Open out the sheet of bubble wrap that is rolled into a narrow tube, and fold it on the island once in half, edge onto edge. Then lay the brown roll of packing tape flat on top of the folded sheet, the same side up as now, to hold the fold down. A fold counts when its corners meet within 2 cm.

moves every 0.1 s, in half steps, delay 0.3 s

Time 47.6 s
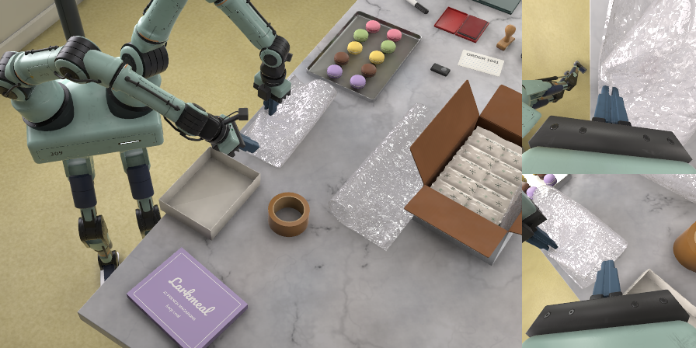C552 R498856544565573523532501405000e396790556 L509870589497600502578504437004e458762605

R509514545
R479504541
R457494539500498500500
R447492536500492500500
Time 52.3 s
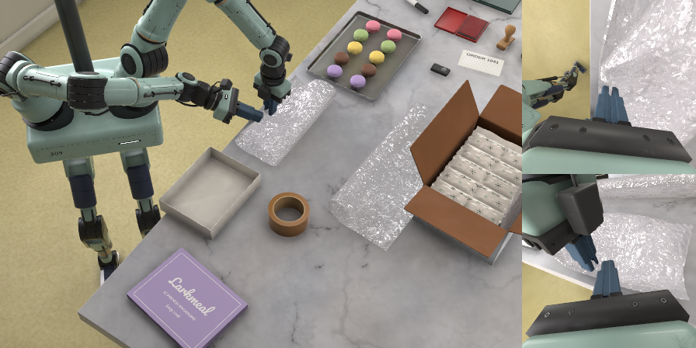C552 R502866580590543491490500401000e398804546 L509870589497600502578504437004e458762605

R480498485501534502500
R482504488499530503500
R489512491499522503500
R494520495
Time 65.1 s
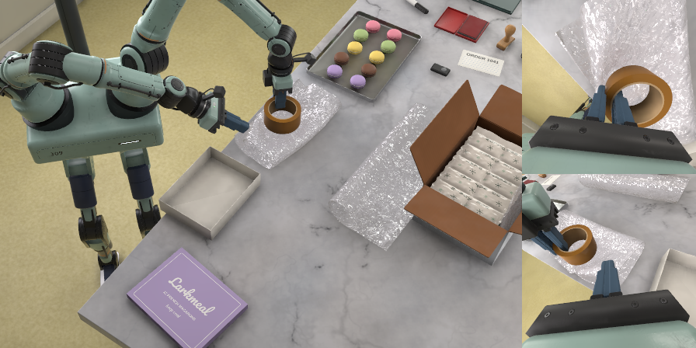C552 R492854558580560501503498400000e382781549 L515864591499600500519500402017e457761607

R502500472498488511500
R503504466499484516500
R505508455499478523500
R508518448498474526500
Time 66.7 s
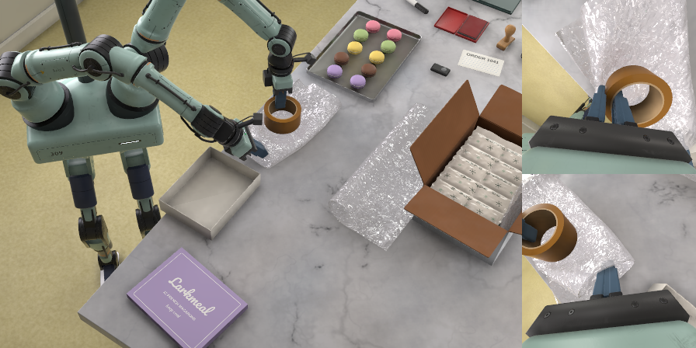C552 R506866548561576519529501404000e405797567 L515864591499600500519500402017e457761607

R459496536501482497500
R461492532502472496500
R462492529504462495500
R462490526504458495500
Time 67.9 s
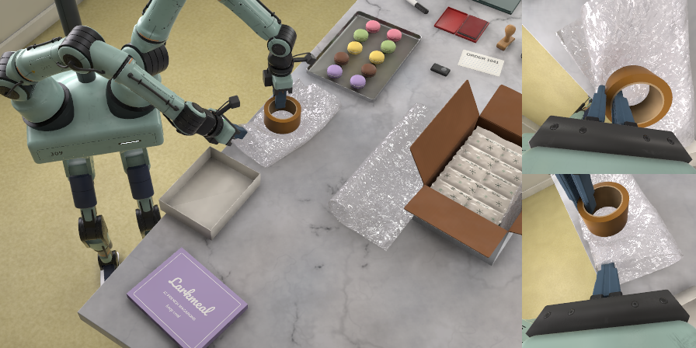C552 R489863563554573542561501421000e395786562 L515864591499600500519500402017e457761607

hold
hold
hold
R499500506
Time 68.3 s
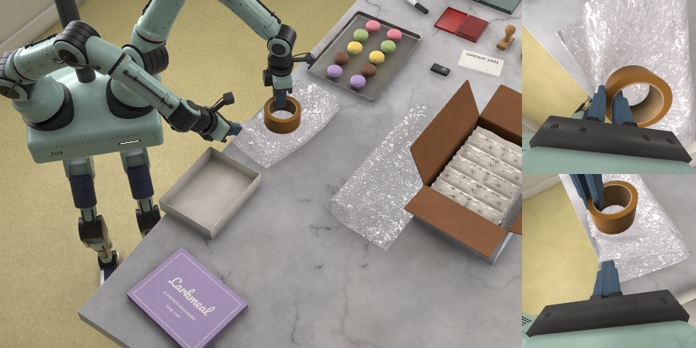C552 R486862565554572543562501421000e394783563 L515864591499600500519500402017e457761607

R495500511
R494502516
R492502517
hold
hold
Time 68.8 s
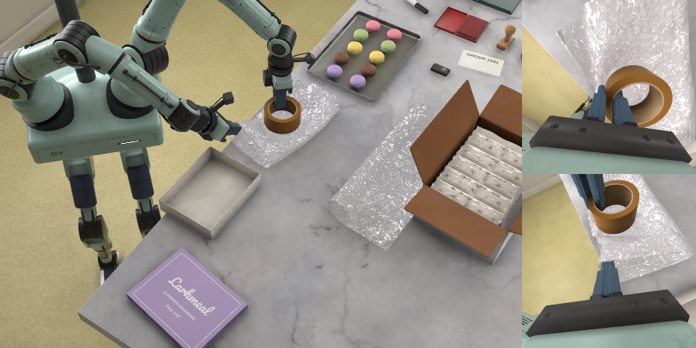C552 R486862565554572543562501421000e393783563 L515864591499600500519500402017e457761607

hold
R498500501
hold
hold
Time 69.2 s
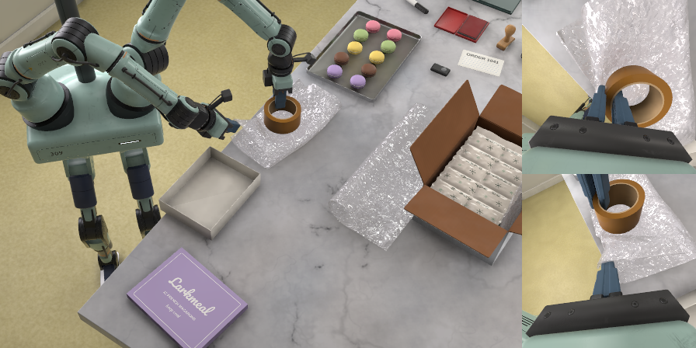C552 R485862568554572543562501421000e393782564 L515864591499600500519500402017e457761607

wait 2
Re494502480
Re487504467
R502500499e483508458
R501500497e484508460
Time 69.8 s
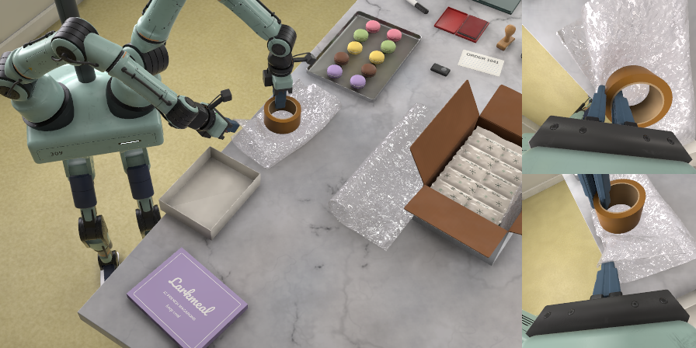C552 R485862568554572543562501421000e392781564 L515864591499600500519500402017e457761607

R494502492e483506465
R488502486e484502470
R480504475
R474504469
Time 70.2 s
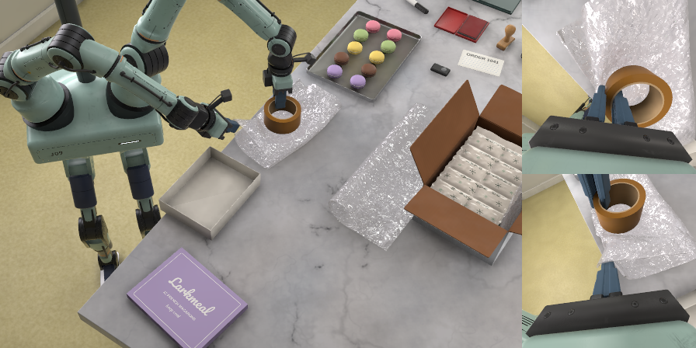C552 R485862568554573543562501421000e390782558 L515864591499600500519500402017e457761607

R469502465
R466498465
R467484469
R470470477
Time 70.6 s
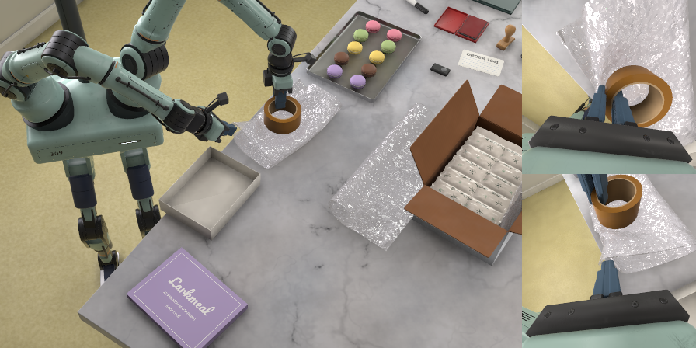C552 R482863565554572543562501421000e388782554 L515864591499600500519500402017e457761607

R478448493502504499500
R491436508502510496500
R509442523503522491500
R522458529503532486500
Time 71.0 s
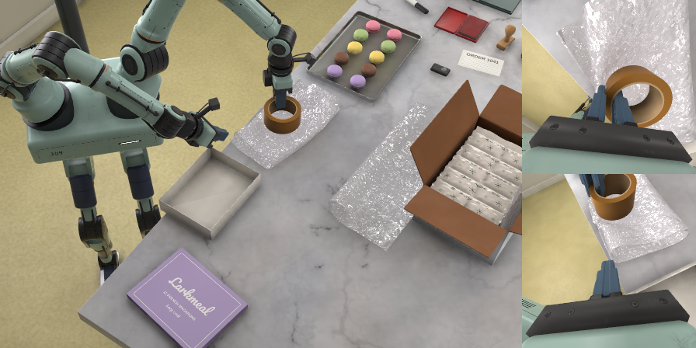C552 R477862560554572543562501421000e383780551 L515864591499600500519500402017e457761607

R531476532505542482500
R535484529504544481500
R534490528505544479500
R530496526505544482500
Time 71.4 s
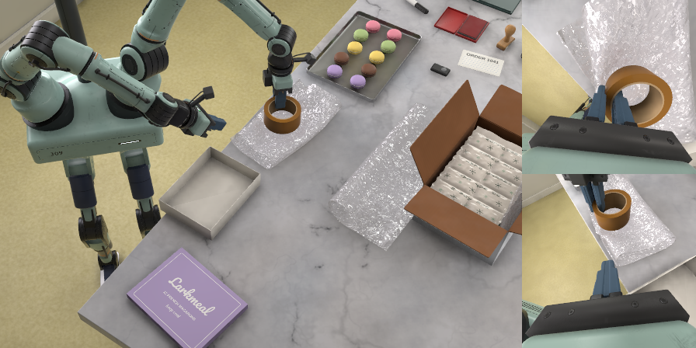C552 R477852562561569539554500416000e378774554 L515864591499600500519500402017e457761607

R530496526505544482500e489560410
R530492526505544482500
R533484523505546479500
R537482526504546478500
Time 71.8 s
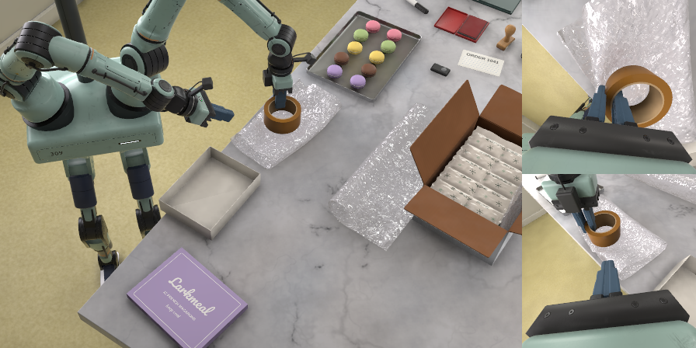C552 R482850567576561524532497405000e375774550 L515864591499600500519500402017e457761607

R545486530504546478500
R555492535504542481500
R568500536504530485500
R575506536502518492500
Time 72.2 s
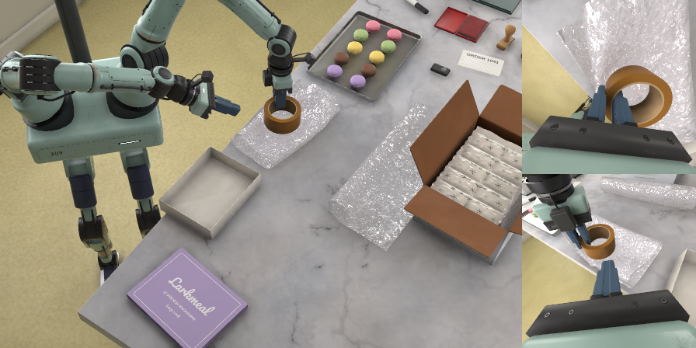C552 R486849571584554507510498401000e377786539 L515864591499600500519500402017e457761607

R577514534501508494500
R572518531
R555524523
R533528513
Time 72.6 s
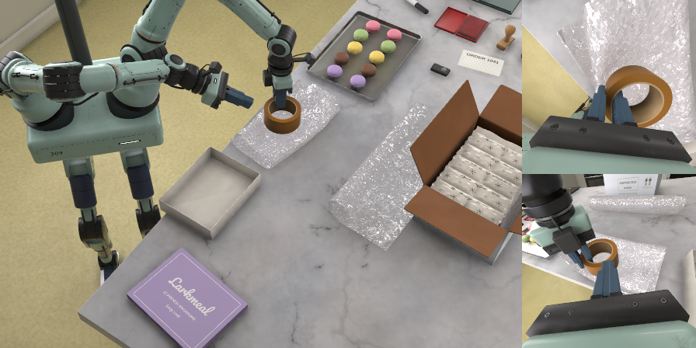C552 R497848577589545489488500401000e389793543 L515864591499600500519500402017e457761607

R517530508
R507528503
R504520502
hold
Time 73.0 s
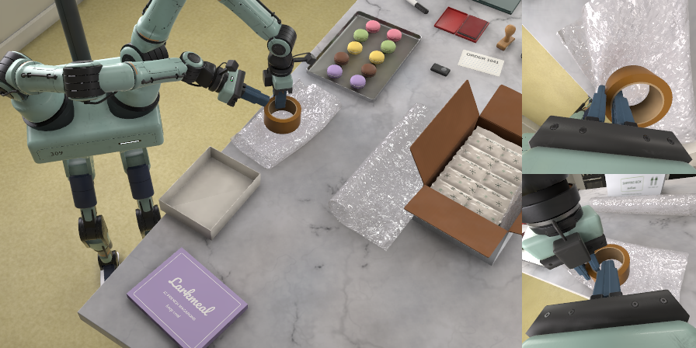C552 R507851581589544488486500401000e397799549 L515864591499600500519500402017e457761607

hold
hold
hold
L500500500500500500500
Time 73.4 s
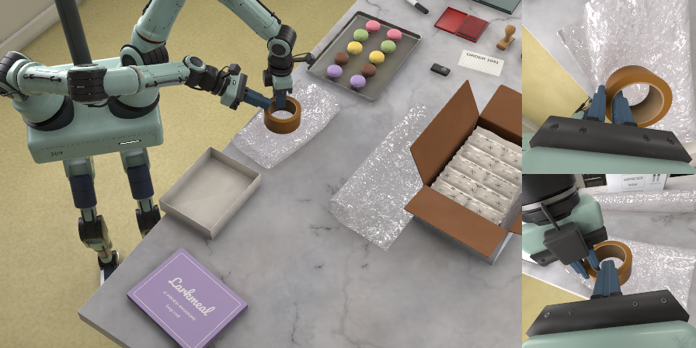C552 R508855581589543488486500401000e399801549 L515864591500600500519500402017e457761607

hold
hold
L502500499
L500500500
hold
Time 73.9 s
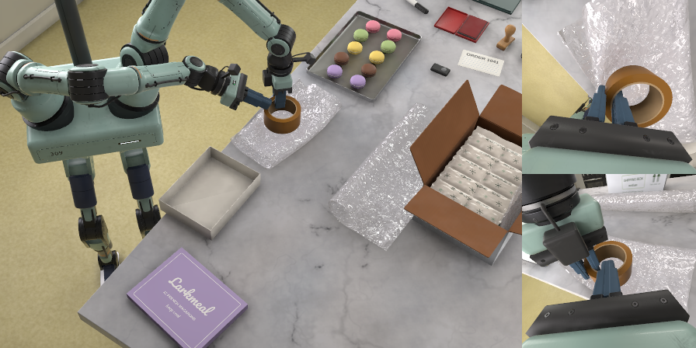C552 R508855581589543488486500401000e399802549 L515864591500600500519500402017e457761607

L500500500
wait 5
L500500500500500500524
hold
hold
hold
hold
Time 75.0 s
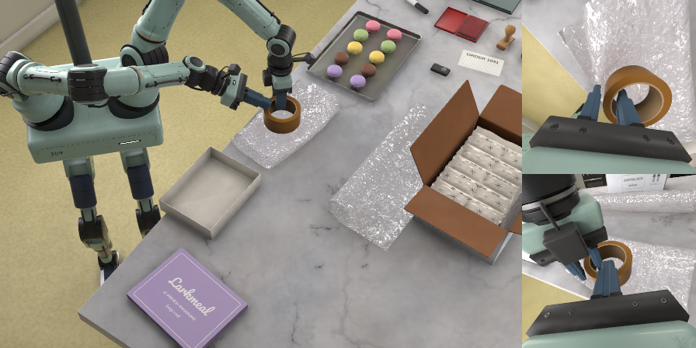C552 R508855581589543488486500401000e399802549 L515864592500600500519500402041e457761607

L502492499
L502480499
L503452498498500501500
L504428499499498503494
L519428504496488508500
L537446511490476514493
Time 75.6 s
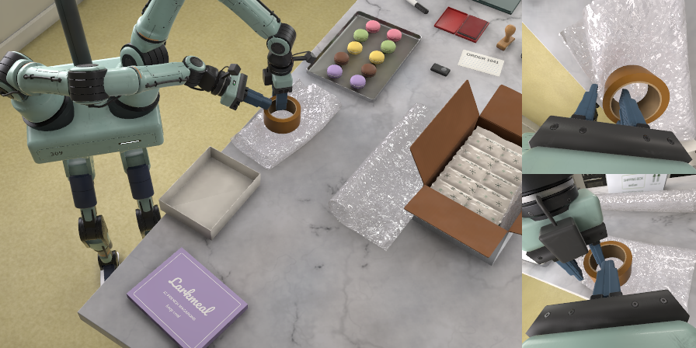C552 R508855581589543488486500401000e399802549 L515862591500600500519500402041e456761607

L552474515486464519500
L562492516485460520495
L565500516485460520500
L565502516484460519495
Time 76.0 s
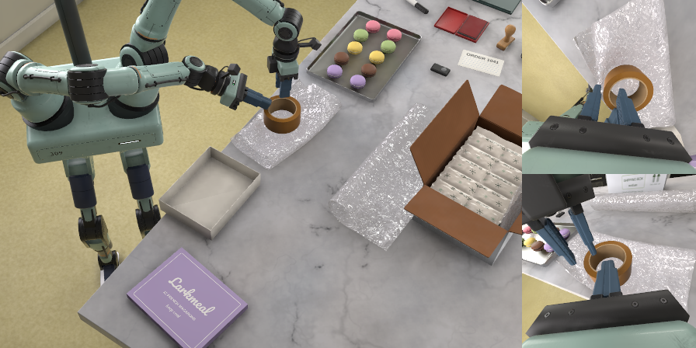C552 R508855581589543488486500401000e399802549 L518852592495600497527498404030e454760609

L565504516482460520500
L566504518482458520495
L566506518483458521500
L566504518485458520495
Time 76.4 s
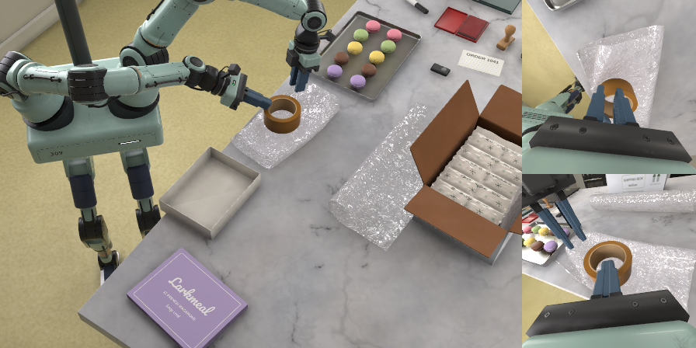C552 R508855581589543488486500401000e399802549 L529851595486598486548494413020e465766601

L565504516485460520500
L567504517485460520500
L567504517483460521500
L567506517483460521490
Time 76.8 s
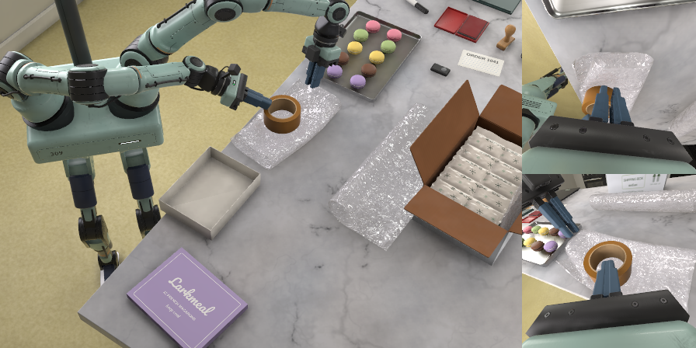C552 R508855581589543488486500401000e399802549 L539852598479594473568494427010e479777598

L563514515482460520500
L558524511480464521500
L542546505476472519500
L525566495475484517500
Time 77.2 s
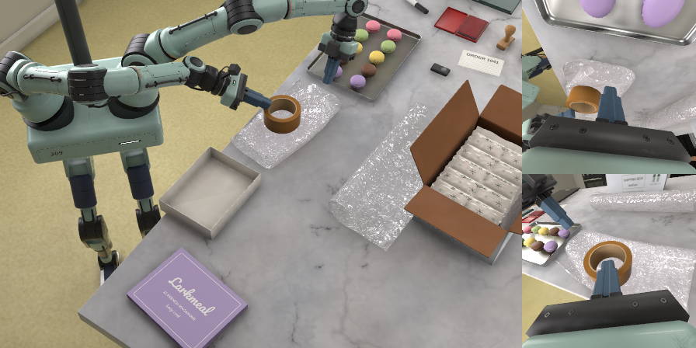C552 R508855581589543488487500401000e399802549 L550852601476588460583497445000e491793603

L502570482478492510500e511542524
R499504498 L482558466485498506500e495486493
L463536457492500503500e481436469
L451522454497504502500
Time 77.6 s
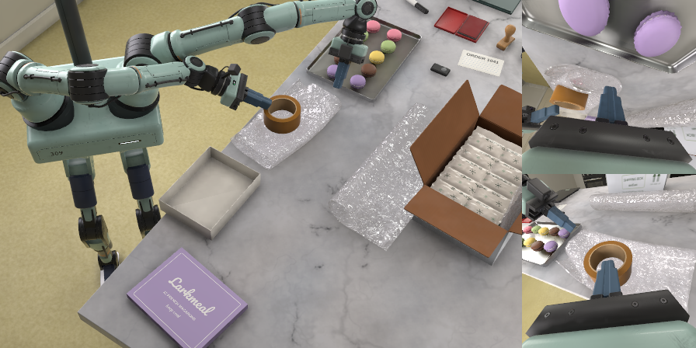C552 R508855582589543488487500401000e399802549 L557860601474580446590501457000e499811614

L446512474500510500500
L442508501500516500500
L443504527498522501500
L445502540498524501500
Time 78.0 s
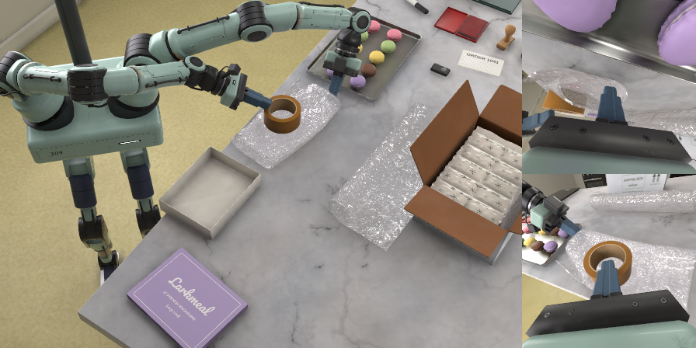C552 R508855581589543488486500401000e399802549 L551866595472576441590500457000e498806611

L449500542498520501500
L452496540498514501500
L454494539
L457490539501504502500
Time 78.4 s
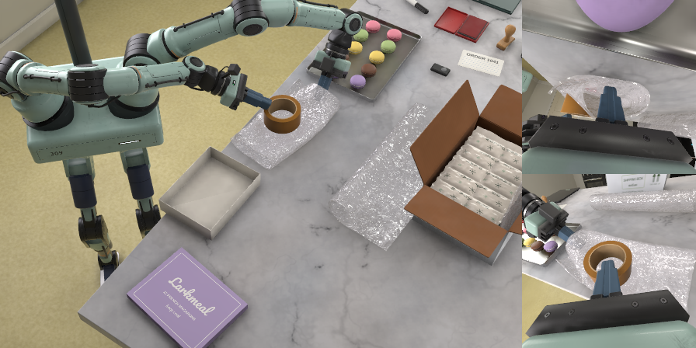C552 R508855581589543488486500401000e399802549 L543867597466576444586500449000e495799609

L458490538
L462490536500502500500
L465490534
L468490531
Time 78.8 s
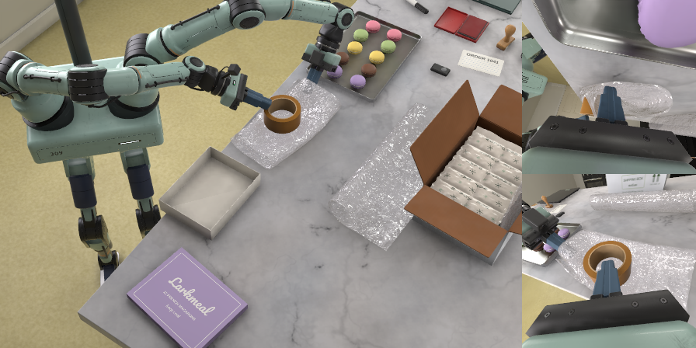C552 R508855581589543488486500401000e399802549 L535866604463575446583500444000e492794611

L473490528
L478490525
L485494517
L492496510
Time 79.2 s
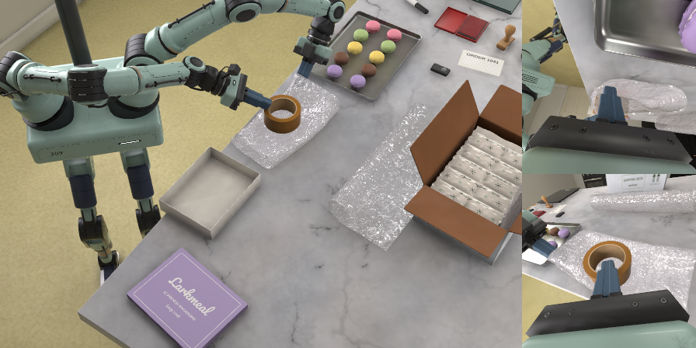C552 R508855581589543488486500401000e399802549 L529864609463575446582500443000e489790612

hold
hold
hold
L495498503
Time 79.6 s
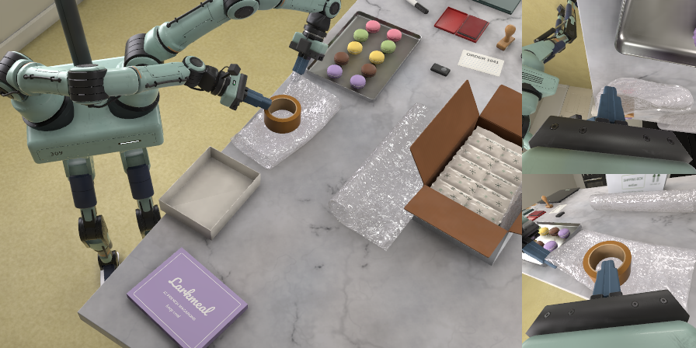C552 R508855581589543488486500401000e399802549 L526863613462575446582500443000e488788613

L492498506
L488496511
L488496511
hold
hold
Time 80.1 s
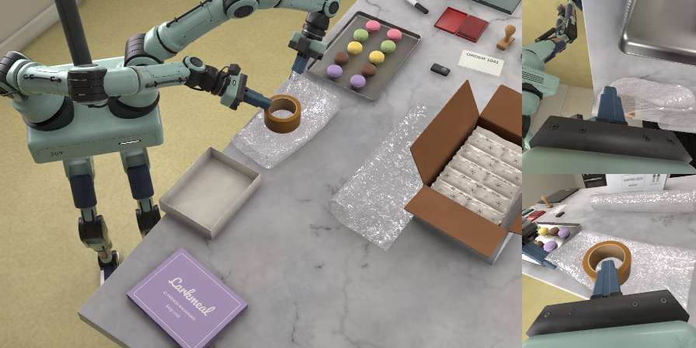C552 R508855581589543488486500401000e399802549 L526863613462575446582500443000e488787613

hold
hold
hold
hold
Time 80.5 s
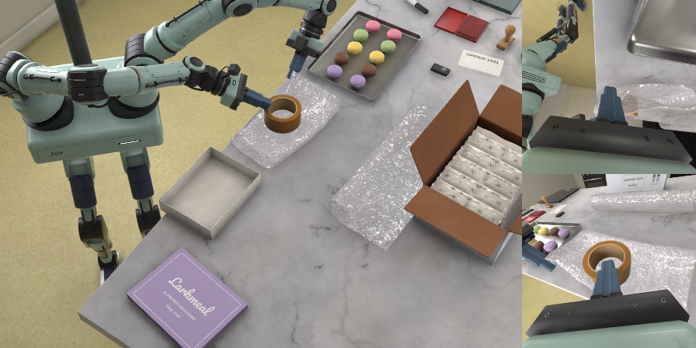C552 R508855581589543488486500401000e399802549 L524862614463575446582500443000e487787613

L506502508
L513504515
L520506525
L526506531
L529502536
L531496535e517534532
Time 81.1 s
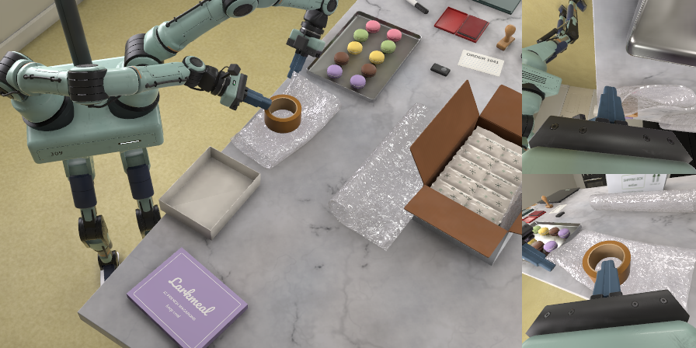C552 R508855581589543488486500401000e399802549 L525862615462575446582500443000e487787614

L534476525e508524536
L533456513e503514532
L529448504
L523452499
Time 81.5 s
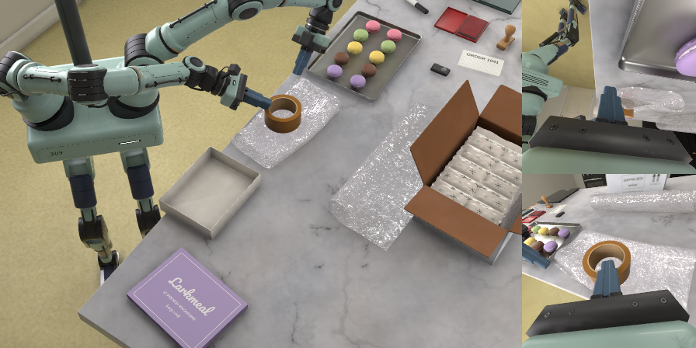C552 R508855581589543488486500401000e399802549 L529863621462575446582500443000e491793617

L515470497
hold
L503496501
hold
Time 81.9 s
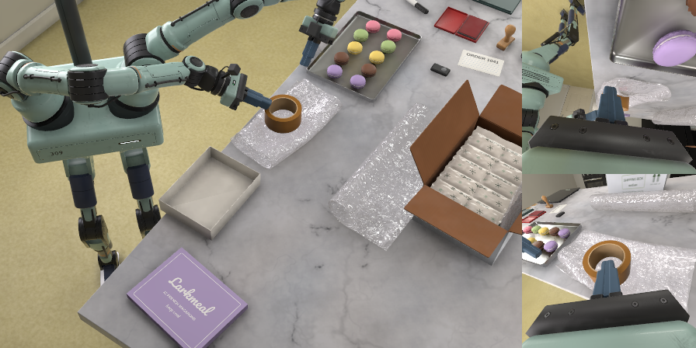C552 R508855581589543488486500401000e398802549 L534856622462575446582500443000e491795622

hold
hold
hold
Le496496512
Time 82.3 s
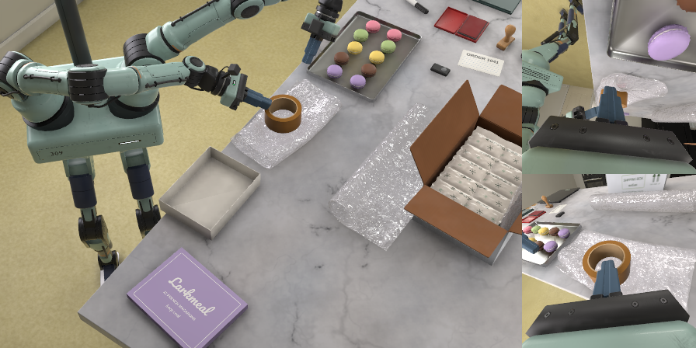C552 R508855581589543488486500401000e398802549 L535854622462575446582500443000e491795622

Le492494520
Le489492527
Le489494527
Le489494527
Le491496526
R497500499 L505502497500498500500
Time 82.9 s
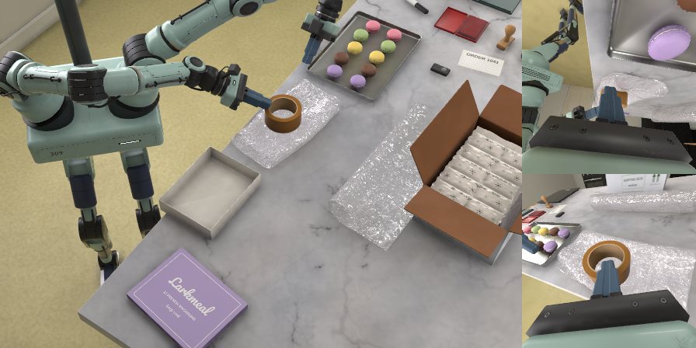C552 R508855581589543488486500401000e399802549 L535854622462575446582500443000e490794624

R494494502 L514506488502496499500
R477492506 L528514474502492499500
R459494511 L545522457503488498500
R456510511 L560532442503484498500
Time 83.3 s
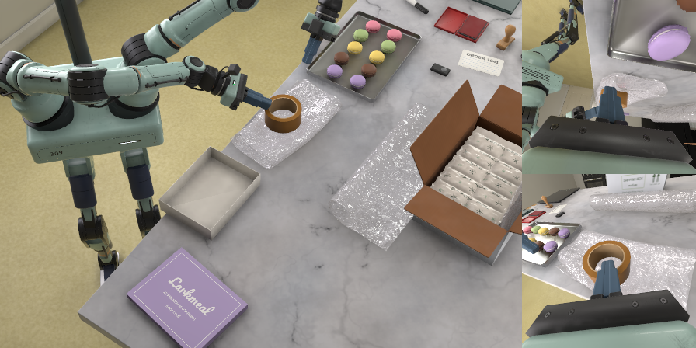C552 R508855581589543488486500401000e399801549 L535854622462575446582500443000e489794628

R470536509 L570536432503480498500
R489556502 L572538429503480498500
R503562501 L567540428503482498500
R507554500 L547536431502486499500
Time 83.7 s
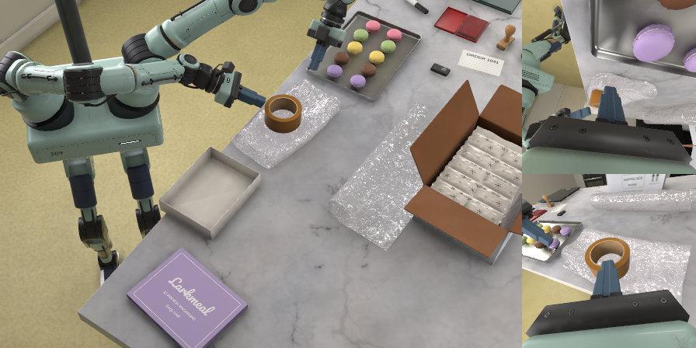C552 R503854583589544488487500401000e396799547 L541857616466576445585500448000e491797627

R504542499 L519530436
R503530498 L495522443
R502522499 L477518448
R502514499 L474514459
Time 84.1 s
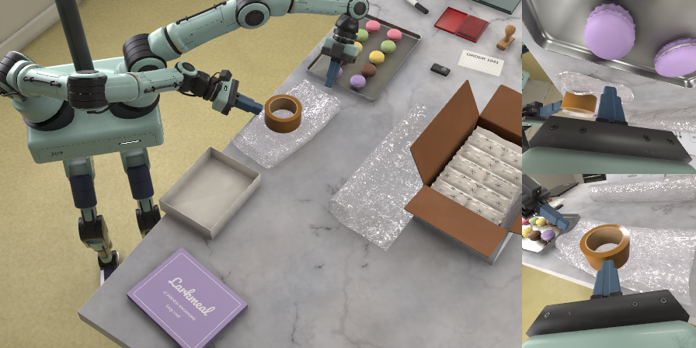C552 R502862583589544488486500401000e399805546 L551862606472577443590500456000e496805623

L479516473
L488516486
L495516493
L498512497
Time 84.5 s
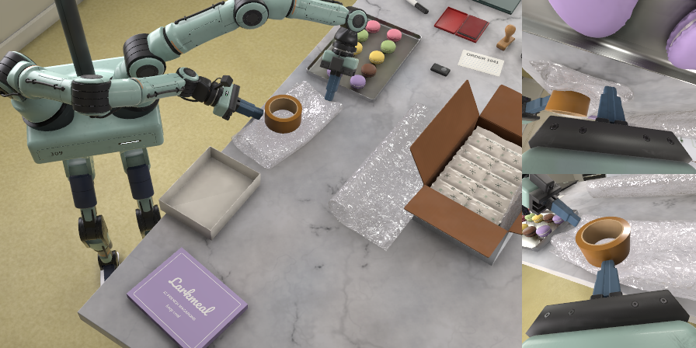C552 R503867583589543488487500401000e400808546 L550866596473577443591500458000e494800619

hold
hold
R500506500499500503500
hold
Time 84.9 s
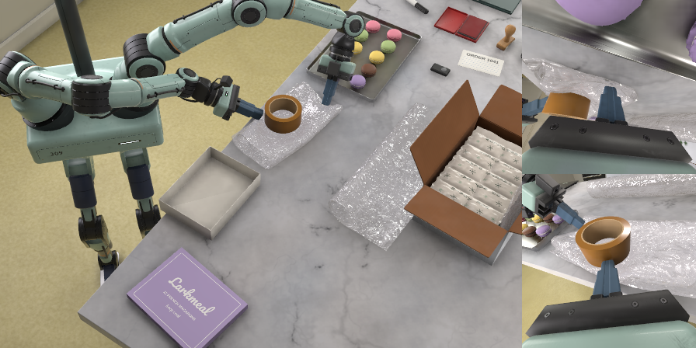C552 R502867583589543488486500401000e400808546 L549868594474578443591500458000e494799619

hold
hold
hold
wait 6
L502498503
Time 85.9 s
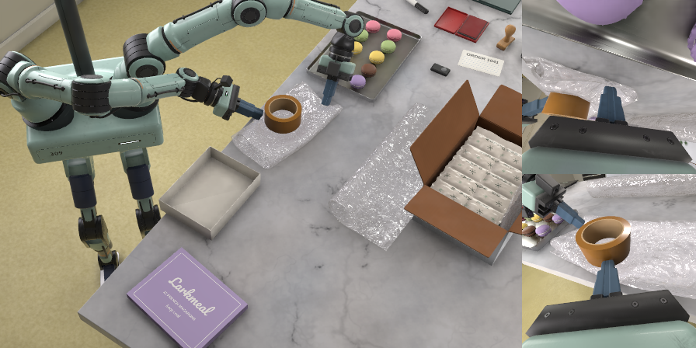C552 R502867583589543488486500401000e400808546 L549868594474578442591500458000e494799619

L508488509
L524480525
L539478539
L545490544
L539504536
L519516514
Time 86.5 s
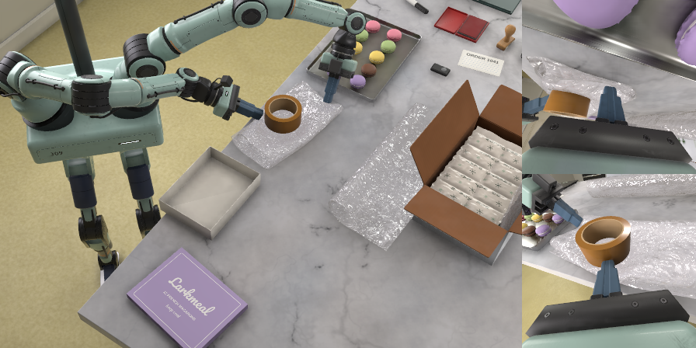C552 R502867583589543488486500401000e400808546 L551866596474578443591500458000e494800619

R500506500 L497518488
L476514468
L463508457
L464506462
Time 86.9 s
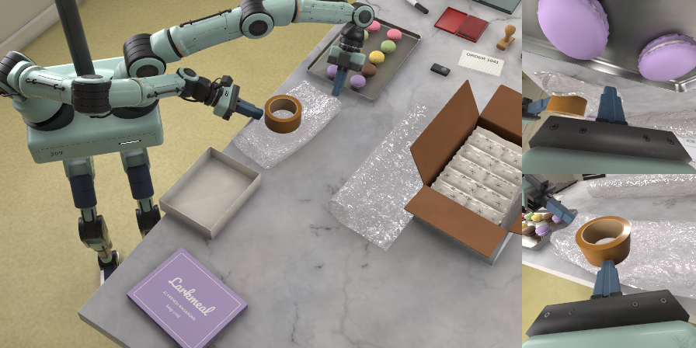C552 R503867583589543488486500401000e400808546 L556866601473578443591500458000e498812622

L472508470
L483512482
L492512491
L498510497
